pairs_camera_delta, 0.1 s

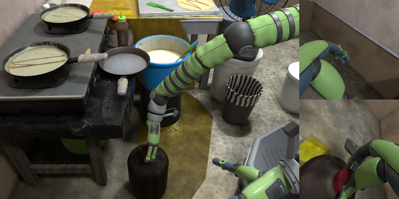R -4 222 1058, -24 70 67, -6 68 -73, 60, tips 14 3 145, 23 78 143, 6 79 144. L 119 180 516, -70 14 70, 54 -52 65, 118, tips 15 27 141, 23 -110 144, 6 -110 144. Camera 1164, 0 -74 -67

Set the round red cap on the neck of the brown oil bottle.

R: position x=+3 y=+4 z=+4 rotation rx=+0.0 ry=+9.0 rz=+7.7 grip=-15 thumb thumb_x=+2 thumb_y=+14 thumb_z=+2 index index_x=-1 index_y=-9 index_z=-1 middle middle_x=+0 middle_y=-6 middle_z=-1 | L: position x=+0 y=+0 z=+0
